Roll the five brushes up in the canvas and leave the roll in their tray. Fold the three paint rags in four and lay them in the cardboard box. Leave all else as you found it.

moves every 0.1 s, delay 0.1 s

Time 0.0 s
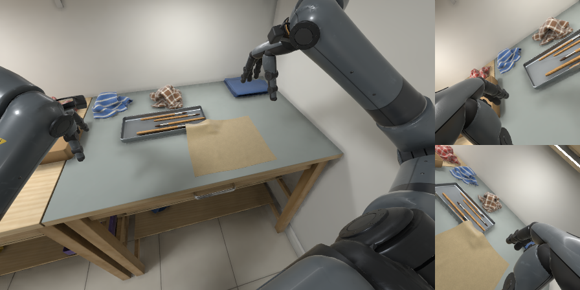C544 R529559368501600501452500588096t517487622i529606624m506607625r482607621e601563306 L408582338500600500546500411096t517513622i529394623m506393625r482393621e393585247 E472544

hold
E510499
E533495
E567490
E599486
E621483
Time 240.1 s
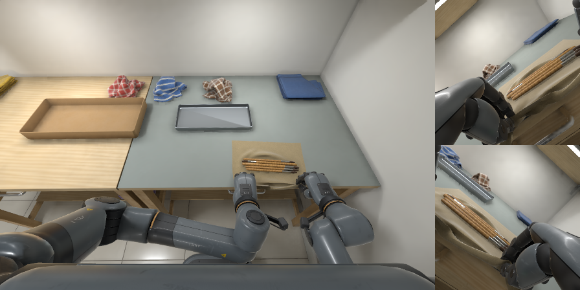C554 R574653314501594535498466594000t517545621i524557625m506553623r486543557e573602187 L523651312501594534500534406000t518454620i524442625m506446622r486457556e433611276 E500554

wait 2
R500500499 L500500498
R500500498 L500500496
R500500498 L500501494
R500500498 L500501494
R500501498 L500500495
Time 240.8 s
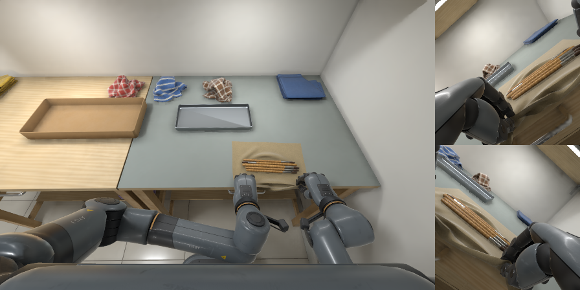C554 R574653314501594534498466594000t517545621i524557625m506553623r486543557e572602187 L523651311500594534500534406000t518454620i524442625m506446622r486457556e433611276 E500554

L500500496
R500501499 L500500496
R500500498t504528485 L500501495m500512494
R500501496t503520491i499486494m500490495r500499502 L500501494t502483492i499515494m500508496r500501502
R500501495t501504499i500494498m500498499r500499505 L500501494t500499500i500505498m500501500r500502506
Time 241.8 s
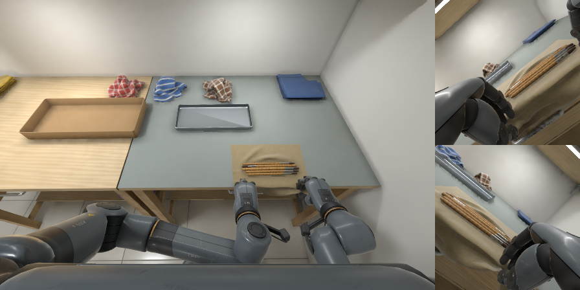C554 R574654310501594535498465594009t517534623i525560624m506560624r487540565e571600184 L523652306501594534500534406013t517468624i525438625m506438625r487460565e434613273 E500554

R500502494t500499500i500502500m500502500 L500501495t500500499i500499500m500499500
R501502494t500494500i501506500m500506500 L500501495t500505500i501494500m500495500
R501501495t500498500i500502500m500502500 L500501495t500502500i500499500m500499500
R501501495t500493500i501507500m500507500 L499501494t500507500i501493500m500493500
R500502495t500489500i501511500m500511500 L499502495t500511500i501489500m500489500
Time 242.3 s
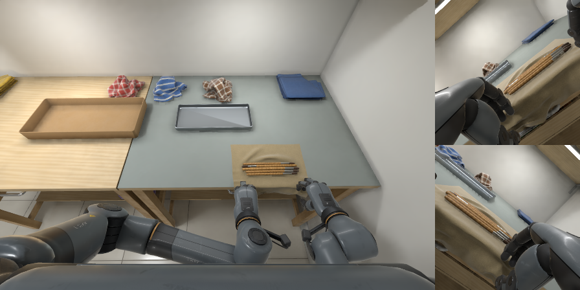C554 R574654307501594535498465594025t517526624i525568625m506568625r487540566e570598181 L523653303501594534500534406027t517474624i525431625m506432625r487460567e434613273 E500554

Rt500485500i501515500m500515500 L500502497t500516500i501485500m500484500
Rt500487500i501512500m500512500 L500500499i501489500
hold
hold
Rm500501500
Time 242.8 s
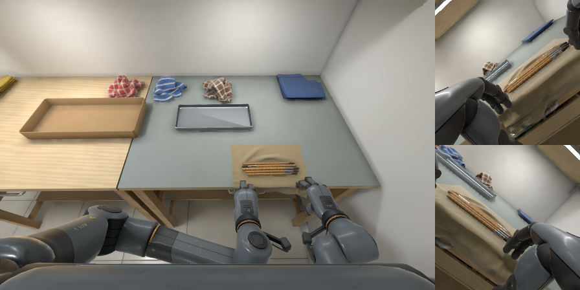C554 R574655306501594534498466594058t516510624i527584625m506584625r487540566e570597180 L523653301501594534500534406059t517491624i527416625m506415625r487460567e434613272 E500554

hold
hold
hold
hold
hold
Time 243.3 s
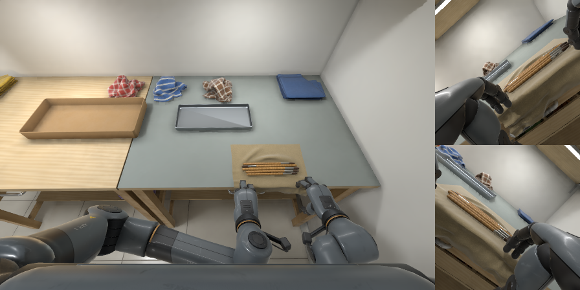C554 R574655306501594534498466594060t516508624i527584625m506585625r487540566e570597180 L523653301501594534500534406060t517491624i527415625m506415625r487460567e434613272 E500554

hold
hold
R500491501498500500500t500503500i500497500m500497500 L500491504498500500500t500497500i500503500m500503500
R500481503496500500500t501507500 L500482509497500500500t500492500
R500477504495500500500t500502500i500498500m500498500 L500477511496500500500t500496500i500502500
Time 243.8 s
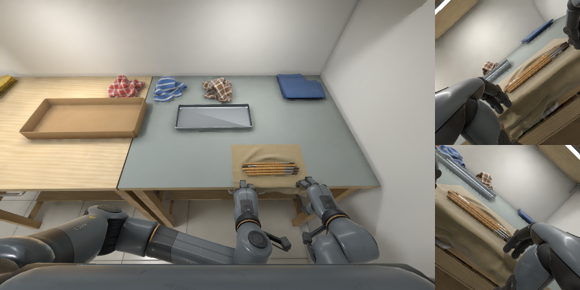C554 R574654306501594534498466594059t516509624i527584625m506584625r487540566e571597181 L523652302500594533500533406059t517491624i527416625m506415625r487460567e434613272 E500554

R501479507495500500500t500502500i500499500m500498500 L500478511495500500500t500496500i500502500m500502500
R501482517494500500500t501515498i499492499m500492498r500500498 L500482519494500500500t501485498i499508499m500509498r500500498e500494511
R501485527494500500500t500501500i500498500m500498500r500500501 L501486528494500500500t500499500i500502500m500502500r500501500e500492514
R500486533493500500500t500507500i500495500m500495500r500501500 L501488533493500500500t500503500i500501500m500501500r500500501e501492513
R500488534493500500500t499494501i500502501m500502501r500500501 L501489534493500500500m500498501r500500501e502492512
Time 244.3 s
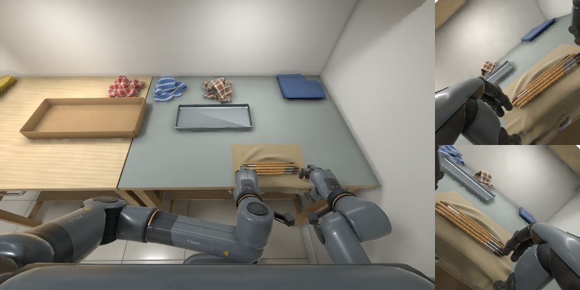C554 R575643313501597524498476597041t517520623i526577624m506577624r487540566e581601189 L523642311501597524500524403039t517478623i526423624m506423624r487460566e433610277 E500554

R500493532494500500500i500501500 L500493533494500500500i500499500
R500499531494500500500t500496500 L499498532495500500500
R499501531494500500500 L499500531495500500500
R499501531495500500500 L500501531495500500500
R499501531495500500500 L500501531495500500500e505491512
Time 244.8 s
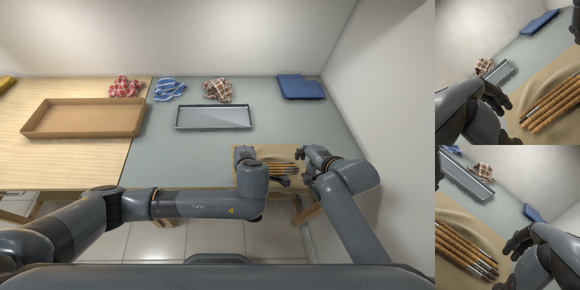C554 R575641330501599512498488599047t517515624i526579625m506579625r487540567e590610213 L523639328500599512500512401048t517485623i526421625m506421625r487460567e435607283 E500554

R499502531495500500500 L500502531495500500500e505491512
R500507529496500499500 L499506529496500500500e505493510
R500512525496500500500 L499511526496500499500e504495507
R500513523497500500500 L499513525497500499500e505495506
R500513521497500500500 L499514522497500500500
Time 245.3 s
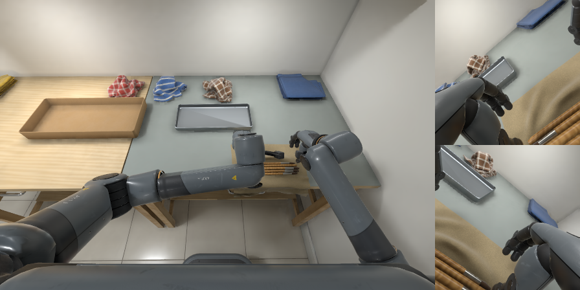C554 R574644345501600503498497600047t517515624i526579625m506579625r487540567e592613233 L523642344500600503499503400048t517485623i526421625m506421625r487460567e438603288 E500554

R500511514 L500512513
R500509505 L500510505
R500508500 L500509500
R500507499 L500507498
R500505499 L500504498
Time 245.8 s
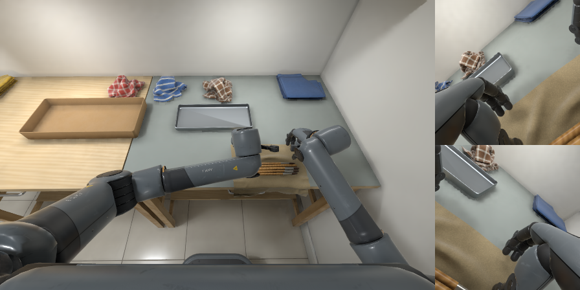C554 R575650351501600500498500600047t517515624i526579625m506579625r487540567e591613240 L523648350500600500499500400048t517485623i526421625m506421625r487460567e440602289 E500554

hold
L500500500
hold
Rt500498500i500502500m500502500 L500500500t500502500i500498500m500498500
R499501500 L500501500
R499503500t500498500i500502500 L500503500t500503500m500498500
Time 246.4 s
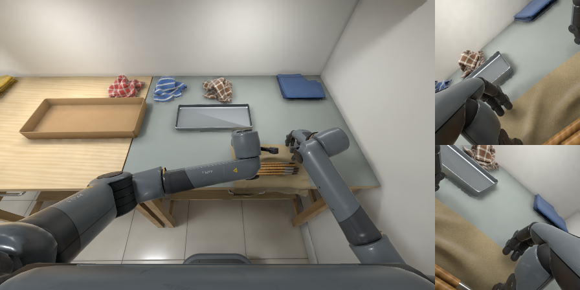C554 R575651351501600500498500600049t517514624i527580625m506580625r487540567e590614239 L523649350500600500499500400050t517486623i527420625m506420625r487460567e440602289 E500554

R500504499t500497500i500502500m500502500 L500504500t500503500i500498500m500498500
R500504499i500502500 L500503500
R500504499 L500503500
hold
R500502500 L500502500
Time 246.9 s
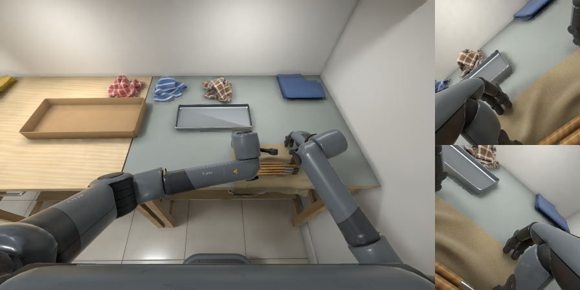C554 R574653351501600500498500600054t517511624i527582625m506582625r487540567e590614239 L523651350500600500499500400055t517489623i527418625m506418625r487460567e440603288 E500554

R500503500 L500502500
Lm500499500
Rm500501500
hold
hold
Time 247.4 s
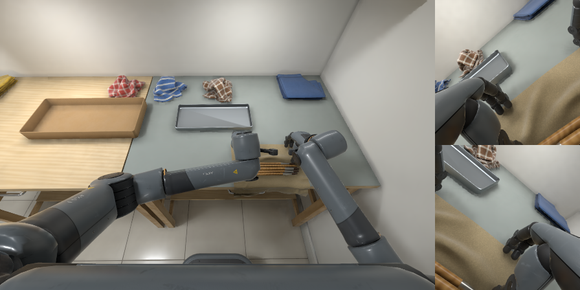C554 R574654351501600500498500600055t517511624i527582625m506582624r487540567e590614239 L523651350500600501499501400055t517489623i527418625m506418624r487460567e441603288 E500554

hold
hold
hold
R500502499t500504500i500498500m500499500 L500502500t500496500i500501500m500501500
R500502498t501512499i500494500m500495500r500500498 L500502499t501489500i500505500m500504500r500500498
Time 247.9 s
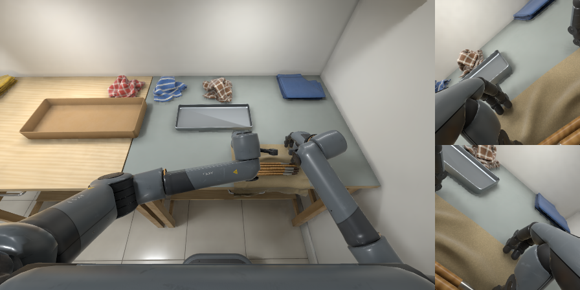C554 R574654351501600500498500600055t517511624i527582625m506582624r487540567e590614239 L523651350500600501499501400055t517489623i527418625m506418624r487460567e441603288 E500554

R500502498t502523496i499489499m500489498r500500497 L500502498t501479497i499510499m500510498r500500497
R501502498t503535491i499483497m500483496r500500497 L500502498t502469493i499516498m500515497r500500497
Ri499483497m500485496r500500497 L499502498t502471492i499517497m500515496r500500497
R500501498t501512496i499489498m500491498 Lt502485495m500510498
R500500497t500496502i500498500m500500501r500500499 L500501497t500501501i500503500m500502501r500500499
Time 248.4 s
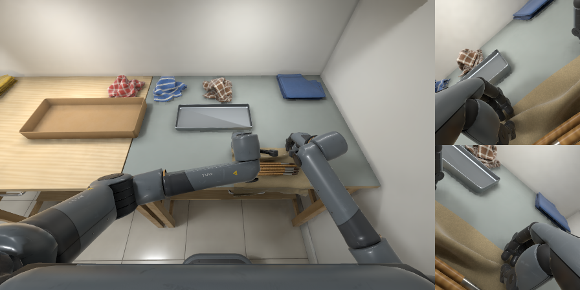C554 R574654350501600500498500600002t519545616i525564622m506564620r487540563e590614237 L523652349500600500499500400006t519456617i525434623m506435621r487460563e440603288 E500554

Rt498483506i501506502m500506503r500500503 L500500498t499516506i501495502m500495503r500500503
R501500498t498476507i501510503m500510504r500500504 L500500498t498524507i501490503m500490504r500500504
R500500498t498483505i501508502m500506503r500500504 L500501498t498517504i501493502m500494502r500500504
Rt499490502i501507501m500503501 Lt499510502i501492502m500496501
R500502500i500503501m500499501 L500502499t499504501i500496501m500500501
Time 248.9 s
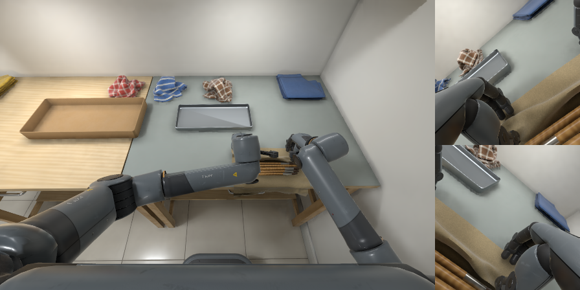C554 R575654349501600501498499600030t517524623i526571624m506571624r487540566e590614237 L523651348500600501499501400029t517475623i526431624m506429624r487460566e440604288 E500554

R500502499m500499500 L500502499i500496501
R500502498t500500501i500499500m500498500 L500502499t500500501i500499500m500502500
R500502498t500504499i500498499 L500502498t500496499i500502499
R500502497t501514497i499492498m500494498r500500498 Lt501490498i500506499m500504498r500500498
Rt503526492i499487497m500488496r500500497 L500502498t502483495i499509498m500508497r500500497
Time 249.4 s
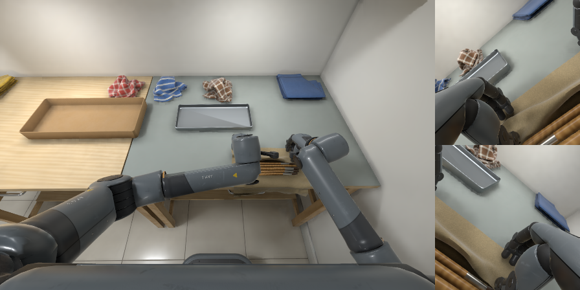C554 R574654348501600500498500600028t517525623i526571624m506570624r487540567e590614236 L523651347500600500499500400028t517474623i526430624m506430625r487460567e440604287 E500554

R500502498t504532487i499484495m500484493r500500497 Lt503475492i499512497m500512496r500500497
Rt503524489i499486496m500487495r500500497 L500501498t503472488i499516495m500514495r500500497
R500499498t501512495i499491498m500492498r500500497 L500500498i499513496m500511496r500500497
R500499498t501505499m500497500r500500497 L500500498t502487494m500506498r500500497
R500500498t500503501m500498501r500500497 L500500498t501489496i499511497m500505499r500500497
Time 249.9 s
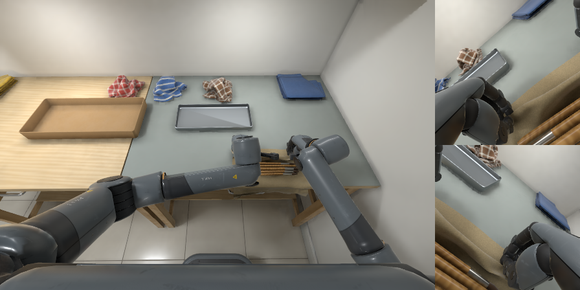C554 R574654347501600500498500600000t519553615i525557622m506553619r487540562e590614235 L523652346500600500499500400000t518452617i525440623m506443620r487460562e440604287 E500554

Rt500500501i500494499m500499501r500500497 L500500498t501490496r500500497
R500500498t500497503i500495500m500500502 L500500498t501491497i499511497m500505499
Rt500495503i500496499r500501498 L500501497t501492497r500499498
R500501498i500495499 L500501497t501491497
R500501498t500496503m500501501r500501499 L500501497t501490496i499512496m500505498r500499499
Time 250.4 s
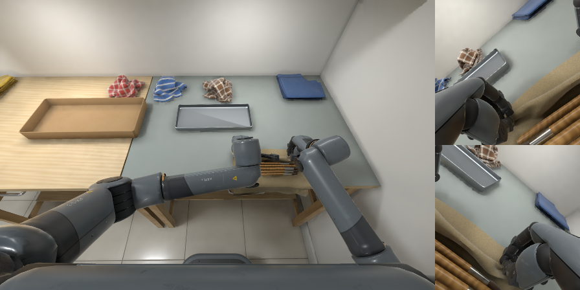C554 R575654346501600500498500600000t518551617i525559624m506552621r487541558e590614234 L523652345500600501499501400000t518452619i525440624m506444622r487459558e439604286 E500554

R500501497t500498501i499494498m500500501r500502499 Lt502487494i499514495m500507497r500499499
Rt501506498i499489496m500496498 L499501498t502482491i499517494m500510496r500499499
R500502497t501510495i499487495m500494497 L499502497t503480489i499518493m500511495r500499499
Rt503517491i499483493m500491495 Lt503479489i498519493m500511495
R500502498t503517491i499482493m500490495 L499502498t503478488m500512494
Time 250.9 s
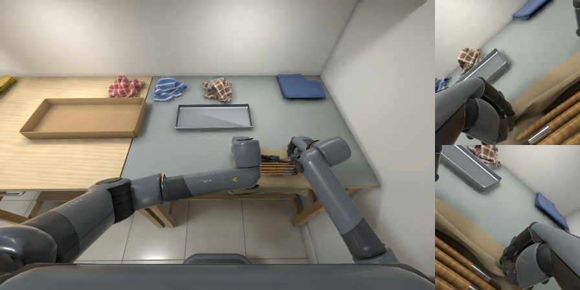C554 R574654345501600501498499600000t518552617i525558624m506551621r486543557e590614233 L523651344500600501499501400000t518452619i525441624m506444622r486458556e439605286 E500554

R500502498 Li498519492
Rt503517490m500490495 Lt504477487i498520492m500513494
Rt503518490i498481492
hold
Lt504476487i498520491m500513493
Ri498480491m500490494
hold
Lt504476486i498521491
Lm500514493
hold
R500502499
R500501501 L499501501
R500500503 L499500503
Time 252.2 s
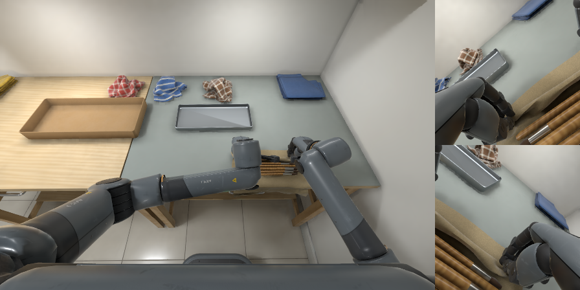C554 R575654345501600501499499600000t518553618i525558625m506549621r486543557e590614232 L523651344500600501499501400000t518452620i525441625m506445623r486457556e439605286 E500554

R500499505t504518489i498480492 L500499505
R500498506 L500499506t504475486
R500497506 L500498506e500496505
R500497505t504519489m500490495 L500497505
R500497505 L500497505
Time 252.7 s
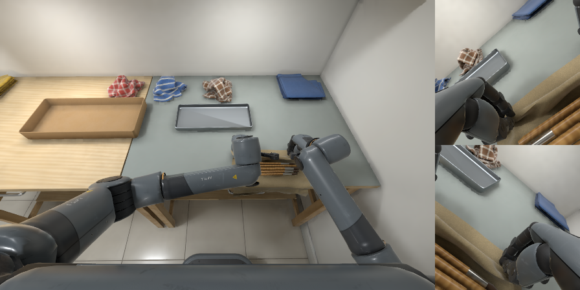C554 R574653347501600500498500600000t518553618i524558625m506549621r486543557e590614235 L523651346500600500499500400000t518452620i525441625m506446623r486457556e439604287 E500554

R499497505 L500497505i498522491m500514492
R499497505i498480491m500490494 L500497505
R499498505t504520488 L500498505
R499498505 L500498505
R500498505 L500498505
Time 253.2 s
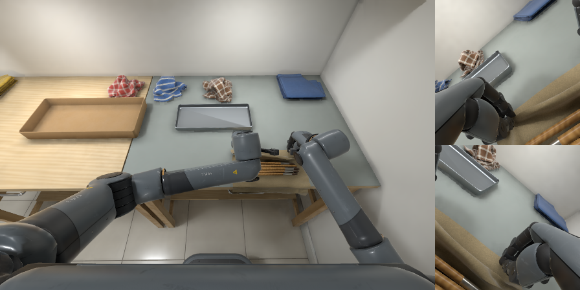C554 R574651349501600500498500600000t518553618i524558625m506548621r486543557e590614238 L523649348500600500499500400000t518452620i525441625m506446623r486457556e440603288 E500554

R500498505 L500498505
R500498505 L500498505
R500498505 L500498505
R500497505 L500498505
R501497505 L500498505
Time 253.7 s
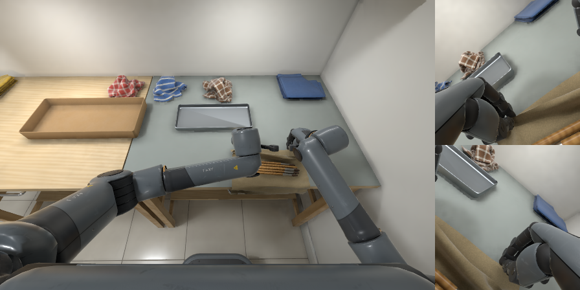C554 R574650352501600500498500600000t518553618i524558625m506548621r486543557e590614241 L523648351500600500499500400000t518452620i525441625m506446623r486457556e441602289 E500554

R501498504 L500498505
R500498504 L500498505
R500498505 L500497505
hold
hold
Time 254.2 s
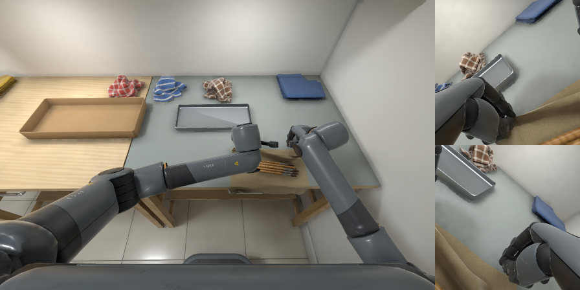C554 R574649355501600500498500600000t518553618i524558625m506548621r486543557e590613243 L523647354500600500499500400000t518452620i525441625m506446623r486457556e441601290 E500554

hold
hold
hold
hold
hold
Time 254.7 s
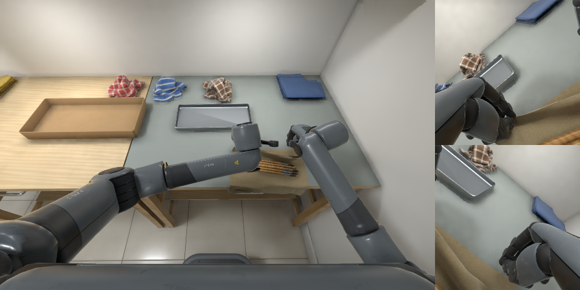C554 R575649355501600500498500600000t518553618i524558625m506548621r486543557e590613244 L523647354500600500499500400000t518452620i525441625m506446623r486457556e442601291 E500554

hold
hold
hold
R500499496
R501498492t503515492i499482493m500492496r500499501
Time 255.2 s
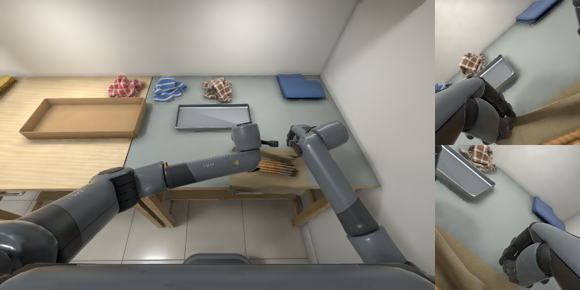C554 R575649355501600500498500600000t518553618i524558625m506548621r486543557e590613244 L523647354500600500499500400000t518452620i525441625m506446623r486457556e442601290 E500554

R502498490t501498500i499493497m500503500r500499505
R502498490t499487504i500498499m500507502r500497507
R502498490t499478505i501505499m500514503r500498507
R502498490t499474505i501511500m500519503r500499505
R501500491t499476503i501515500m500519502r500500503
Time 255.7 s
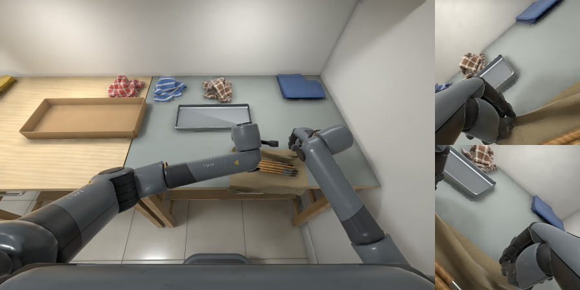C554 R575648350501600500498500600000t518544621i525559625m506555623r487540563e591613239 L523647354500600500499500400000t518452620i525441625m506446623r486457556e442601291 E500554

R500503493
R500505494r500500501
R500506494
R500506497
R499506499
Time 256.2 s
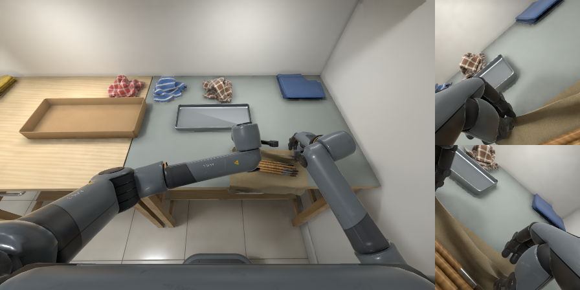C554 R576650346501600500498500600036t517521624i526573625m506573625r487540567e591613235 L523647354500600500499500400000t518452620i525441625m506446623r486457556e442601290 E500554

R499506500
R499506501
R499505501
R500504500 Lt504474485
R500504499
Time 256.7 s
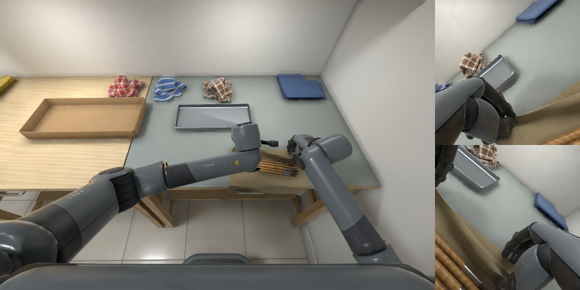C554 R575653346501600500498500600036t517520624i526573625m506573625r487540567e591614234 L523647354500600500499500400000t518452620i525441625m506446623r486457556e442601290 E500554

R500504499
hold
hold
Rt500499500
hold
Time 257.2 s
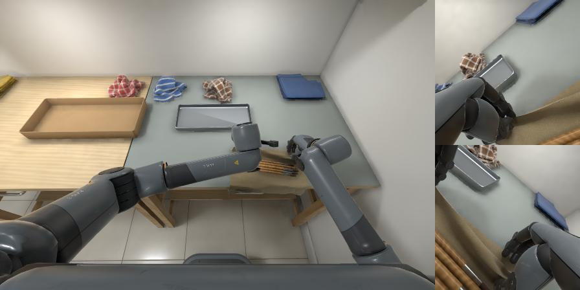C554 R576653346501600501498499600036t517521624i526573625m506574625r487540567e590614234 L523647354500600500499500400000t518452620i525441625m506446623r486457556e442601291 E500554

hold
hold
hold
hold
Rm500500499
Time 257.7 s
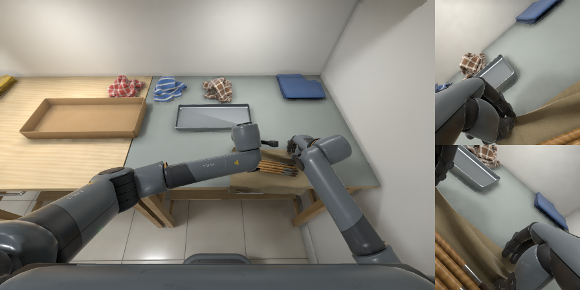C554 R575653346501600501498499600037t517520623i526573625m506574625r487540567e590614234 L523647354500600500499500400000t518452620i525441625m506446623r486457556e442601291 E500554

Rt500502500i500499500m500498500
Rt501508499i500496500m500496499r500500498
R500503499t501515497i499493499m500493498r500500497
Rt501517496i499491498m500493498r500500497
R500503498t501513497i499490498m500494499r500500497
Rt500503500i499493499m500497500r500500497
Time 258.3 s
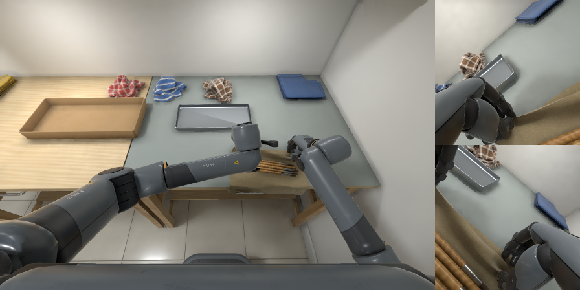C554 R575654346501600501498499600016t518535620i526569624m506566622r487540564e590614234 L523647354500600500499500400000t518452620i525441625m506446623r486457556e442601290 E500554

Rt500499501i500496500r500500497
R501502498t499496502m500500501r500500497
Rt500496501r500500499
R500502498t500495501i500499500m500501501r500500502
R500502498t500494502m500502501r500500505
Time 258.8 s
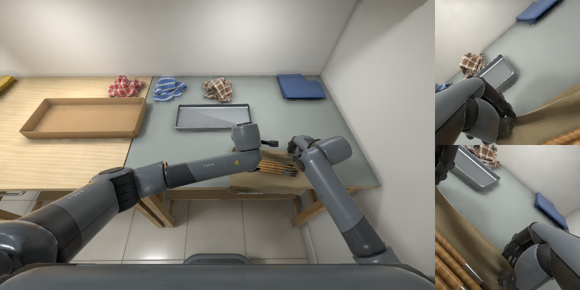C554 R576654346501600501498499600015t517534622i525567624m506564623r487540560e591614234 L523647354500600500499500400000t518452620i525441625m506446623r486457556e442601291 E500554

R500502498t499494502i500500501r500500506
R500502498t499497501m500500501
R500502497t500501500i500499500m500499500
Rt501509498i500495499m500495499r500500499
Rt501514497i499492498m500493498r500500497
